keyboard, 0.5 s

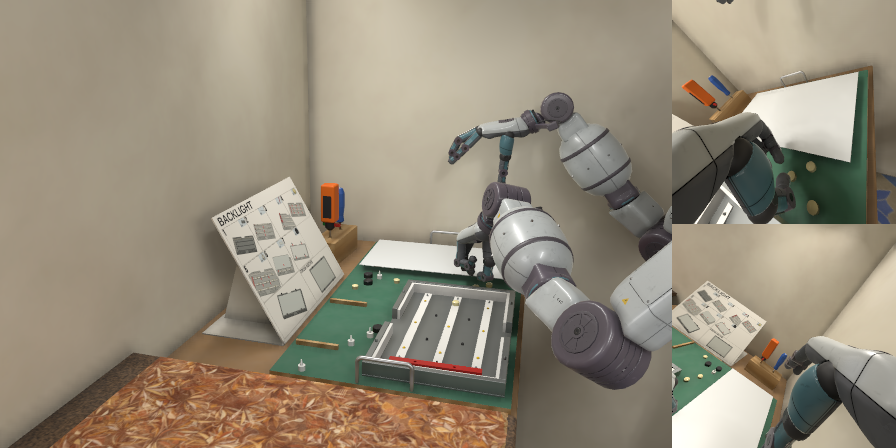R 380 324 1639, -37 93 9, -90 -38 20, 119, tips 21 -14 152, 30 130 154, 6 130 155. L 338 558 1426, 0 100 0, 46 0 -89, 7, tips 24 -38 133, 26 -78 135, 9 -54 93. Base. Camera 599, 0 28 96, 100 1 0

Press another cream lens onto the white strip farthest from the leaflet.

L> d1 f10 w1 x1
